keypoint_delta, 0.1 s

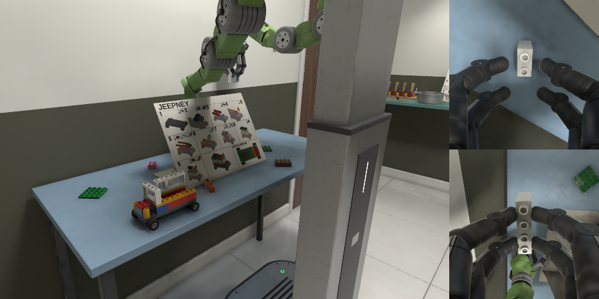R 42 80 1384, -5 100 5, 75 7 -65, 10, tips 19 -12 146, 18 13 146, -18 13 146, -18 -12 146. L -136 365 1210, 0 100 0, -16 0 -99, 30, tips 18 23 146, 18 -23 146, -18 -23 146, -18 23 147. Base. Camera 413, 0 31 95, 100 0 0

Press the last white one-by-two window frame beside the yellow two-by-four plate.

R500500500507501494493499506t500516492i500475487m500476488r500524488 L501503500498500496500499505t500500500i500500500m500499500r500500500 B500500500
